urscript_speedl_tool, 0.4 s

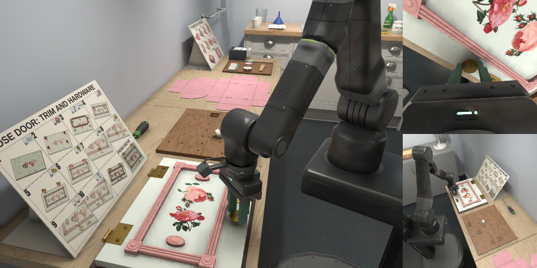R 87 514 581, 0 100 0, -43 0 90, 38. Base. Camera 545, 0 46 89, 100 0 0

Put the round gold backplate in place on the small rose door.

speedl(in_tool([0.001, -0.001, 0.025, 0.00, 0.00, 0.00]), a=5)
rq_move(190)
set_base([0.000, 0.000, 0.000])
